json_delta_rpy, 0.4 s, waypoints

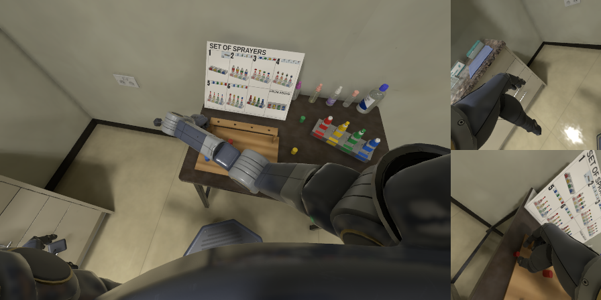R 572 0 46, -9 -17 -98, 89 -46 0, 13, tips 15 27 125, 15 67 126, 6 43 74, -10 40 66, -21 39 60. L 179 431 164, 0 0 -100, -77 -64 0, 96, tips 15 12 123, 21 -106 124, 4 -106 125, -13 -107 122, -28 -104 102. Base. Camera 96 -13 743, 46 -10 -88, -21 -98 0

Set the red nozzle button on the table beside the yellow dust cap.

{"right": {"position": {"x": 0.2, "y": -0.2, "z": -5.2}, "rotation": {"roll": 0.0, "pitch": 0.0, "yaw": 0.8}, "thumb": {"thumb_x": 0.2, "thumb_y": 0.0, "thumb_z": 0.1}, "index": {"index_x": -0.1, "index_y": 0.0, "index_z": 0.0}, "middle": {"middle_x": -0.1, "middle_y": 0.1, "middle_z": -0.5}, "ring": {"ring_x": 0.0, "ring_y": -0.4, "ring_z": -0.6}, "little": {"little_x": 0.2, "little_y": 0.0, "little_z": 0.1}}, "left": {"position": {"x": 0.2, "y": 0.4, "z": -0.2}}, "base": {"forward": 0.1, "left": -0.1, "turn_left": 0.0}}
